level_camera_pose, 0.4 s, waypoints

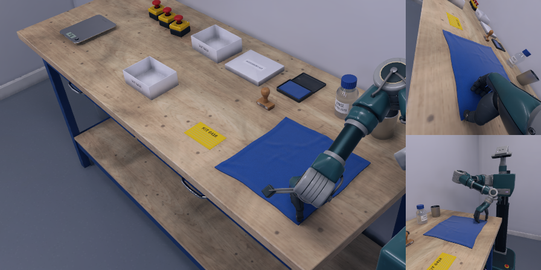R 157 1021 850, -1 100 0, 1 0 100, 48, tips 14 15 124, 21 77 125, 4 78 125, -12 77 122, -27 79 109. Camera 1937, -6 65 75, 100 10 0
R539755463499600500501500600048t500500500i500500500m500500500r500500500l500500500

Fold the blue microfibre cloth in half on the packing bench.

R539756465499600500501500600035t501506500i500493500m500493500r500492500l500492500
